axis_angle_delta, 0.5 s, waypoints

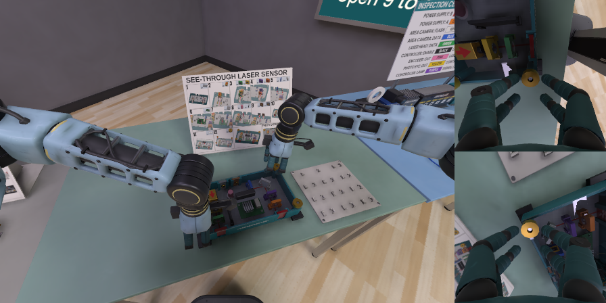R 512 -150 76, 1 8 -100, -99 12 0, 33, tips 18 -25 131, 19 25 131, -19 24 131, -19 -24 131. L 302 79 75, -1 9 -100, -98 -18 0, 33, tips 19 25 131, 19 -24 131, -19 -25 131, -19 25 131. Base. Head 0 47. Camera 134 0 549, 68 0 -73, 0 -100 0

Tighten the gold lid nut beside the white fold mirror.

right position: -1.0 -0.1 0.0; rotation: 0.01 0.00 1.00 32.9; gripper: 3.3; index: 0.0 -0.1 0.1; middle: 0.0 0.0 0.0; ring: 0.0 0.0 0.0
left position: -0.9 -0.4 0.0; rotation: 0.00 0.00 1.00 32.8; gripper: 3.3; thumb: 0.0 0.0 0.0; index: 0.0 0.0 0.0; middle: 0.0 0.0 0.0; ring: 0.0 -0.1 0.0
base: 0.0 0.0 0.0
head: 0.1 0.0
